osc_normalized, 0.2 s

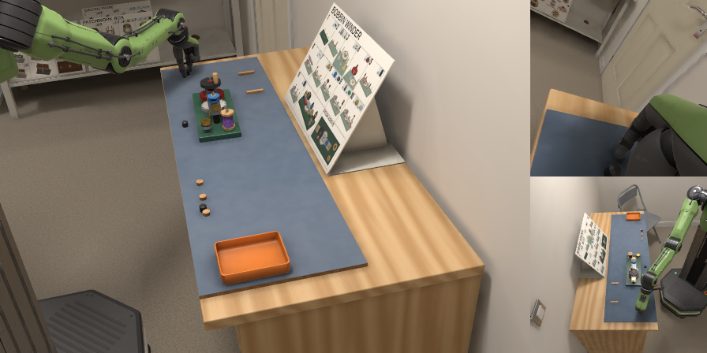R 726 -18 24, 0 0 -100, 96 30 0, 17, tips 15 24 124, 15 69 125, 6 43 74, -10 40 66. Base. Camera -621 -1206 780, 69 47 -55, 53 -85 -6

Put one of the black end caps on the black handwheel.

[0.000, 0.000, 0.000, 0.000, 0.000, 0.000, 0.81, -0.001, 0.039, 0.000, 0.000, -0.032, 0.001, 0.000, 0.000, 0.000, 0.000, 0.000, 0.000, 0.000, 0.000, 0.000]
